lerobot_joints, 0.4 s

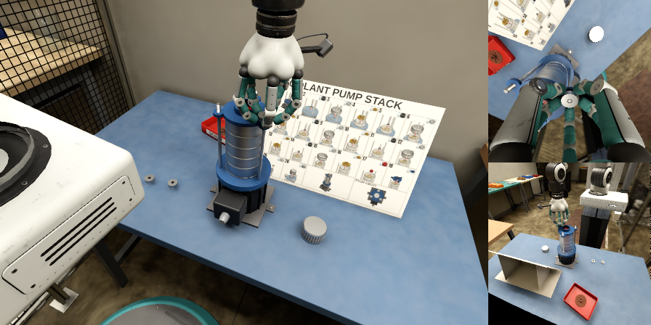R joints 21 12 128 1 40 166, 437 -142 311, 0 1 -100, -99 12 0, 31, tips 0 -23 146, 22 -7 146, 14 19 145, -14 19 146, -21 -7 145. Torso joints 804. Base. Camera 34 -304 584, 66 33 -68, 48 -88 3
{"j1.pos": 20.9, "j2.pos": 12.2, "j3.pos": 127.9, "j4.pos": 0.5, "j5.pos": 39.9, "j6.pos": 165.7, "grip.pos": 19, "thumb_x.pos": 0.0, "thumb_y.pos": -23.1, "thumb_z.pos": 145.6, "index_x.pos": 21.9, "index_y.pos": -6.8, "index_z.pos": 146.2, "middle_x.pos": 13.8, "middle_y.pos": 18.8, "middle_z.pos": 145.3, "ring_x.pos": -13.9, "ring_y.pos": 19.0, "ring_z.pos": 145.6, "little_x.pos": -21.2, "little_y.pos": -7.0, "little_z.pos": 145.3, "t1.pos": 804.5, "forward.pos": 0.0, "left.pos": 0.0, "turn_left.pos": 0.0}

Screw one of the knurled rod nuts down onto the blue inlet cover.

{"j1.pos": 20.8, "j2.pos": 11.9, "j3.pos": 127.8, "j4.pos": 0.3, "j5.pos": 40.6, "j6.pos": 134.8, "grip.pos": 18, "thumb_x.pos": 0.0, "thumb_y.pos": -22.7, "thumb_z.pos": 145.6, "index_x.pos": 21.8, "index_y.pos": -7.0, "index_z.pos": 146.3, "middle_x.pos": 12.4, "middle_y.pos": 18.3, "middle_z.pos": 145.1, "ring_x.pos": -12.8, "ring_y.pos": 17.9, "ring_z.pos": 145.4, "little_x.pos": -23.1, "little_y.pos": -7.4, "little_z.pos": 146.1, "t1.pos": 804.5, "forward.pos": -0.1, "left.pos": -0.2, "turn_left.pos": 0.0}
